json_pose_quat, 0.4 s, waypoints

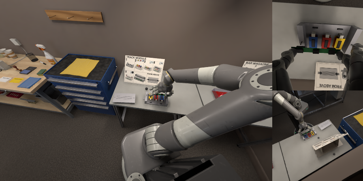R 409 -263 119, 20 -12 -97, 48 88 -1, 121, tips 0 -75 176, 30 108 170, 0 69 178, -30 103 172. Base. Camera 12 131 787, 59 -21 -78, -34 -94 0
{"arm": {"position": [0.409, -0.263, 0.119], "rotation": [0.115, 0.245, 0.962, -0.034], "gripper": 0.121, "thumb": [0.000, -0.075, 0.176], "index": [0.030, 0.108, 0.170], "middle": [0.000, 0.069, 0.178], "ring": [-0.030, 0.103, 0.172]}, "base": [0.000, 0.000, 0.000]}

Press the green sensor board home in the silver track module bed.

{"arm": {"position": [0.387, -0.204, 0.080], "rotation": [0.113, 0.243, 0.963, -0.029], "gripper": 0.106, "thumb": [0.000, -0.070, 0.177], "index": [0.030, 0.113, 0.166], "middle": [0.000, 0.060, 0.179]}}
